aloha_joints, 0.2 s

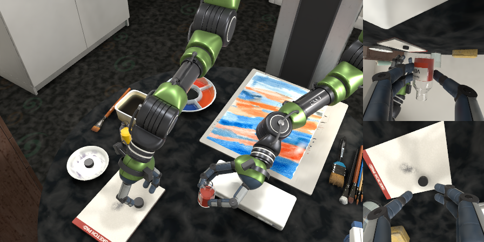R joints -8 33 59 -15 -50 -156, 738 -151 70, 7 1 -100, -98 17 -6, 44, tips 0 -31 145, 12 30 147, -12 30 147. L joints -23 3 82 -68 -30 -30, 657 3 96, 76 -55 -34, 59 81 0, 31, tips 0 24 144, 12 -24 146, -12 -24 146. Torso joints 623. Camera 1043 170 835, -56 -36 -75, -54 84 0
[-0.398, 0.049, 1.433, -1.190, -0.522, -0.521, 0.25, 0.000, 0.024, 0.144, 0.012, -0.024, 0.146, -0.012, -0.024, 0.146, -0.139, 0.568, 1.027, -0.261, -0.870, -2.725, 0.35, 0.000, -0.031, 0.145, 0.012, 0.030, 0.147, -0.012, 0.030, 0.147, 0.623]

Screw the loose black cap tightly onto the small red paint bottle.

[-0.398, 0.048, 1.435, -1.189, -0.522, -0.521, 0.13, 0.000, -0.009, 0.128, 0.012, 0.007, 0.133, -0.012, 0.007, 0.132, -0.110, 0.636, 0.909, -0.157, -0.860, -2.891, 0.35, 0.000, -0.031, 0.145, 0.012, 0.030, 0.146, -0.012, 0.030, 0.146, 0.623]
